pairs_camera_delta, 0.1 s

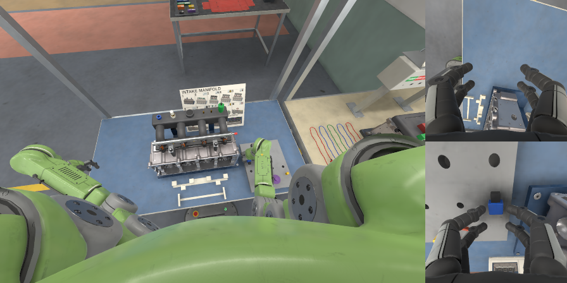R 231 100 970, -3 29 96, -99 13 -7, 34, tips 18 -25 147, 18 25 147, -18 26 147, -18 -25 147. L -555 170 697, 0 45 89, -32 -84 43, 84, tips 18 50 146, 18 -50 147, -18 -50 147, -18 50 147. Base. Camera 936, 0 -45 -89

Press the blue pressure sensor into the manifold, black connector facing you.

R: position x=+0 y=+3 z=+4 rotation rx=+0.1 ry=+0.0 rz=+0.0 grip=+1 thumb thumb_x=+0 thumb_y=+0 thumb_z=+0 index index_x=+0 index_y=+0 index_z=+0 middle middle_x=+0 middle_y=+0 middle_z=+0 ring ring_x=+0 ring_y=+0 ring_z=+0 | L: position x=+0 y=+0 z=+0 grip=+1 thumb thumb_x=+0 thumb_y=+0 thumb_z=+0 index index_x=+0 index_y=+0 index_z=+0 middle middle_x=+0 middle_y=+0 middle_z=+0 ring ring_x=+0 ring_y=+0 ring_z=+0 | base forward=+0 left=+0 turn_left=+0.0
